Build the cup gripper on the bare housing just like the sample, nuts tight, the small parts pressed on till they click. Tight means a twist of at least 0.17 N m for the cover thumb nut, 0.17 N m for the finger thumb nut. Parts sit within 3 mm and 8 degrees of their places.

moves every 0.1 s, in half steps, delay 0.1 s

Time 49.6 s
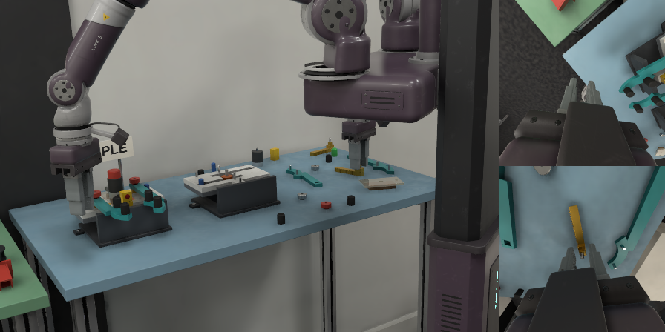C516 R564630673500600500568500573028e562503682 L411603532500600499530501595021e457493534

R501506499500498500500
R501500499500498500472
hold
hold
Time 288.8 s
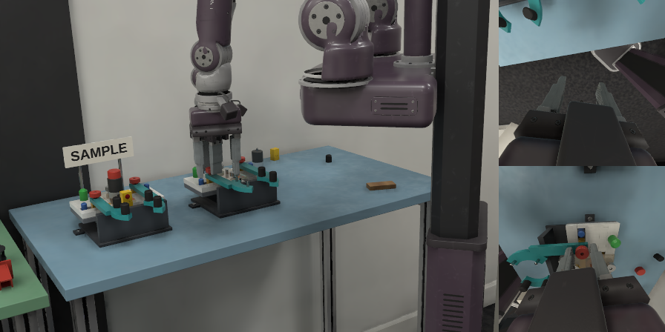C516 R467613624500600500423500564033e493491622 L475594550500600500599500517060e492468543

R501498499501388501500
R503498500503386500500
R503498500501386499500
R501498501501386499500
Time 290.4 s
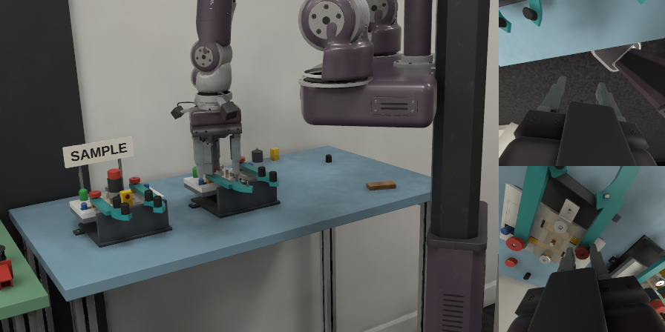C516 R467613624500600500471500404024e493491622 L475594550500600500599500517060e492468543

hold
R500500500500526500500
R500500500500570500500
R500500500499602501500
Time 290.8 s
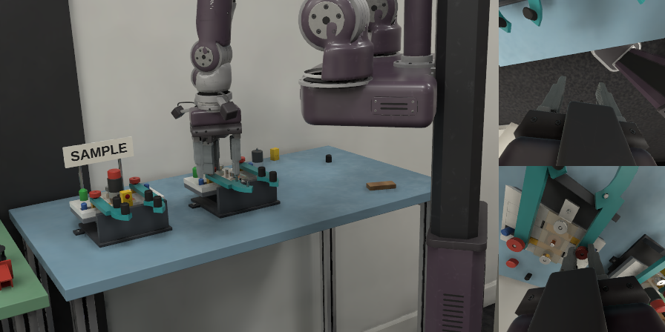C516 R466613624500600500458500409024e493491622 L475593550500600500599500517060e492468543

R503500500499612501500
R503500500499614501500
R503500500497614500500
R501500501497614500500
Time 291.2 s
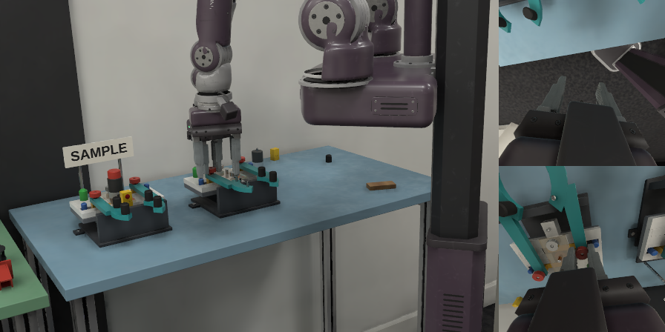C516 R466613623500600501405500468024e493491622 L475594550500600500599500517060e492468543

R501500501499614501500
R503500500499614501500
R503500500499614501500
R501500501499614501500
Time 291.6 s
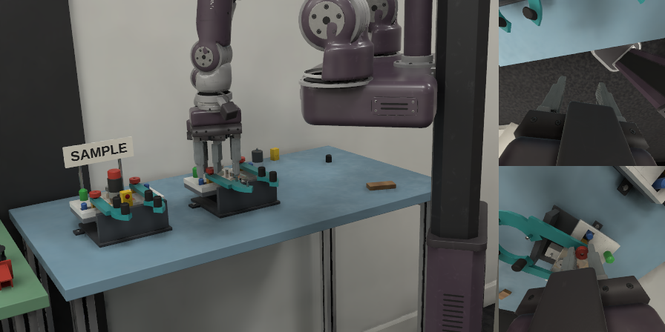C516 R466613623500600500413500549024e493491622 L475594550500600500599500517060e492468543

R503500500499612501500
R503500500499612501500
R503500500497612500500
R503500500497614500500
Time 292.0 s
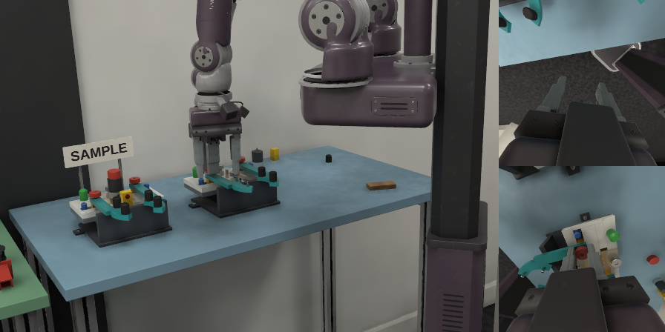C516 R466613624499600500467499595024e493491622 L475594550500600500599500517060e492468543

R503500500497614500500
R503500500499614501500
R503500500499614501500
R503500500499612501500
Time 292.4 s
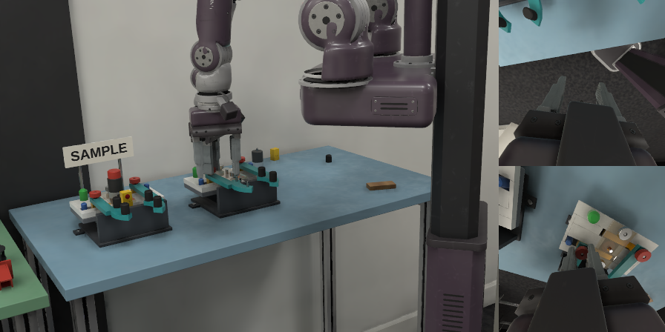C516 R466613624500600500548500588024e493492622 L475594550500600500599500517060e492468543

R501500499497612500500
R501500499499614501500
R501500499497616503500
R501500499497614503500
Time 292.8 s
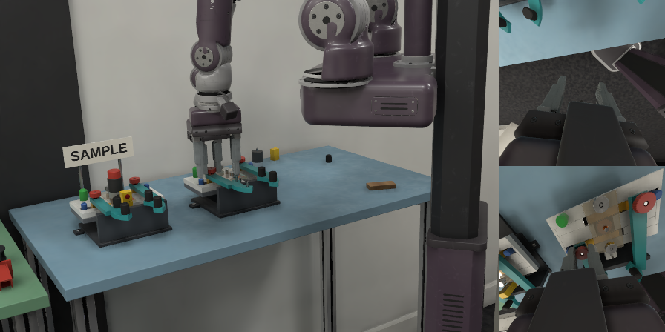C516 R466613624501600501597499524024e493492622 L475594550500600500599500517060e492468543

R500500500499612501500
R500500500499614501500
R500500500499614501500
R501500501499614501500
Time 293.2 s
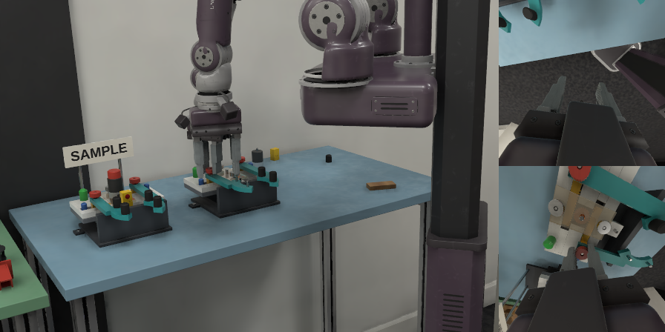C516 R466613624500600500576500435024e493492622 L475594550500600500599500517060e492468543

R501500501499614501500
R501500499500590500500
R501500499500546500500
hold
